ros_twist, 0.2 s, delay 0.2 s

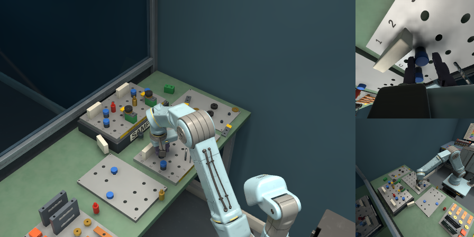R 550 -224 913, 0 -1 -100, -49 -87 1, 34. Base. Camera -138 662 2070, 42 -63 -66, -81 -59 4

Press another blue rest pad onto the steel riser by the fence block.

twist: {linear: {x: 0.003, y: 0.005, z: 0.065}, angular: {x: 0.00, y: 0.00, z: 0.00}}
gripper: {position: 0.034}
cmd_vel: {linear: {x: 0.000, y: 0.000}, angular: {z: 0.00}}
